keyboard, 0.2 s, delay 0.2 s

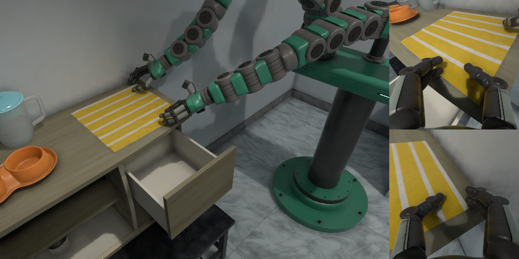R -261 589 1013, -84 52 -18, -30 -16 94, 40, tips 0 -28 145, 12 29 147, -12 30 147. L -109 590 805, -89 46 3, 12 17 98, 40, tips 0 28 145, 12 -29 147, -12 -29 146. Camera 1407, -1 64 77, 100 2 0

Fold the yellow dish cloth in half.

R> d3 r4 w1 z5 thumb 0 -2 1 L> d3 r5 w1 z6 middle 0 1 0
